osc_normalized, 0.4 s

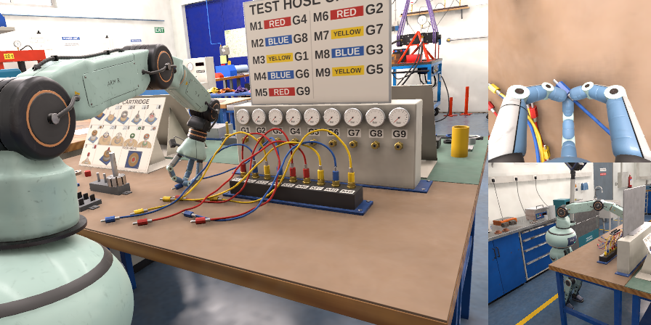R 549 247 814, -36 20 -91, 79 -45 -41, 7, tips 0 -14 129, 10 3 132, -10 3 132. Base. Camera -315 -592 1179, 80 55 -25, 55 -83 -9

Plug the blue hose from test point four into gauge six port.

[0.008, -0.003, 0.195, 0.000, 0.000, 0.000, 1.00, 0.000, 0.000, 0.000, 0.000, 0.000, 0.000, 0.000, 0.000, 0.000, 0.000, 0.000, 0.000]
